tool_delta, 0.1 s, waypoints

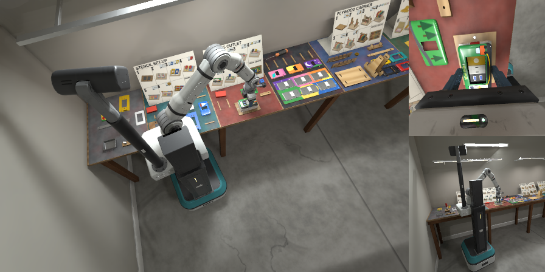R 194 1168 816, 1 100 0, 26 0 -96, 69. Base. Camera 1226, -8 90 43, 100 9 0

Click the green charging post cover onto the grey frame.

R501500508500500500490 B500500500
